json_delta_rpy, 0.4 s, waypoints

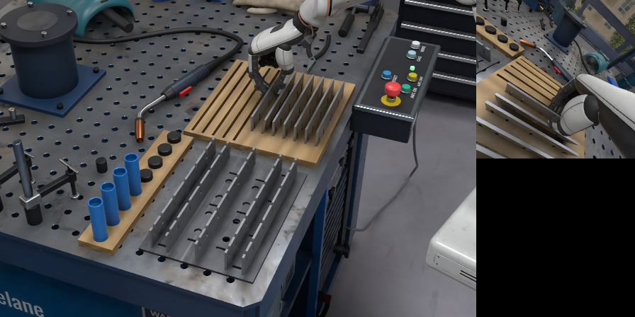R 750 -47 53, -4 -1 -100, 95 30 -4, 9, tips 21 52 176, 34 82 178, 9 82 178, -14 57 94, -31 55 84. Base. Camera -189 1246 1129, 49 -60 -63, -78 -63 0

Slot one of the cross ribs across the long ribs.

{"arm": {"position": {"x": 0.0, "y": -0.1, "z": 0.0}, "rotation": {"roll": 0.0, "pitch": -0.1, "yaw": 0.0}, "grip": 0.00, "thumb": {"thumb_x": 0.0, "thumb_y": 3.1, "thumb_z": 0.3}, "index": {"index_x": 0.1, "index_y": -7.5, "index_z": 0.1}, "middle": {"middle_x": 0.1, "middle_y": -5.2, "middle_z": -0.5}, "ring": {"ring_x": -0.1, "ring_y": 0.1, "ring_z": -0.3}, "little": {"little_x": 1.0, "little_y": -0.1, "little_z": -0.4}}, "base": {"forward": -0.2, "left": -0.1, "turn_left": 0.0}}
